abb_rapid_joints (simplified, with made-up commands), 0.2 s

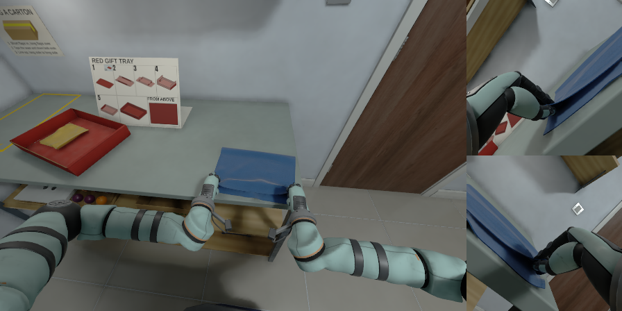R joints 50 46 -77 118 -4 -100 129, 510 -115 804, 68 1 -73, 73 0 68, 0, tips 13 30 106, 18 40 105, 3 39 106. L joints 52 48 -79 118 -3 -99 132, 518 127 804, 68 0 -73, -73 0 -68, 0, tips 13 -30 105, 18 -42 105, 4 -42 106. Torso joints 192. Base. Head 8 36. Camera 179 12 1311, 67 11 -73, 14 -99 -3
T_ROB_R: MoveAbsJ [49.7,45.8,-77.2,118.3,-4.0,-99.6,129.2], v10, fine, tool0;
T_ROB_R: g_MoveTo 0.0;
T_ROB_R: Set_thumb [13.0,30.4,105.5];
T_ROB_R: Set_index [17.8,39.9,104.8];
T_ROB_R: Set_middle [3.1,39.3,105.7];
T_ROB_L: MoveAbsJ [52.1,48.0,-79.2,117.7,-2.7,-99.4,131.9], v10, fine, tool0;
T_ROB_L: g_MoveTo 0.0;
T_ROB_L: Set_thumb [12.7,-30.2,105.3];
T_ROB_L: Set_index [17.6,-41.7,105.3];
T_ROB_L: Set_middle [3.7,-42.2,106.0];
Set_torso [192.2];
Set_base [0.0,0.0,0.0];
Set_head [7.9,36.1];

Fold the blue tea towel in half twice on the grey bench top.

T_ROB_R: MoveAbsJ [49.0,45.5,-77.5,118.6,-5.4,-100.5,129.3], v30, fine, tool0;
T_ROB_R: Set_thumb [14.4,47.9,99.1];
T_ROB_R: Set_index [16.3,30.0,100.7];
T_ROB_R: Set_middle [4.0,34.2,103.3];
T_ROB_L: MoveAbsJ [51.3,48.0,-79.3,118.0,-4.3,-99.8,132.6], v20, fine, tool0;
T_ROB_L: Set_thumb [13.8,-46.6,99.4];
T_ROB_L: Set_index [16.5,-32.2,101.1];
T_ROB_L: Set_middle [4.0,-36.3,102.9];
Set_base [-0.1,-0.1,0.0];
